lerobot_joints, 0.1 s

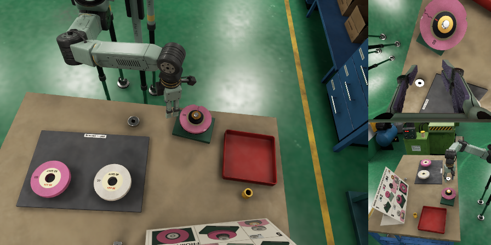R joints -10 112 -80 72 -71 106 -33, 599 431 151, -1 0 -100, 87 50 -1, 56. Torso joints 578. Camera 1104 543 951, -49 -5 -87, -22 97 7
{"j1.pos": -9.9, "j2.pos": 112.5, "j3.pos": -80.3, "j4.pos": 72.0, "j5.pos": -70.6, "j6.pos": 105.8, "j7.pos": -33.3, "grip.pos": 47, "t1.pos": 577.6}

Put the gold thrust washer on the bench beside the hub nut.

{"j1.pos": -16.4, "j2.pos": 112.7, "j3.pos": -82.2, "j4.pos": 65.0, "j5.pos": -71.9, "j6.pos": 106.0, "j7.pos": -34.3, "grip.pos": 47, "t1.pos": 577.6}
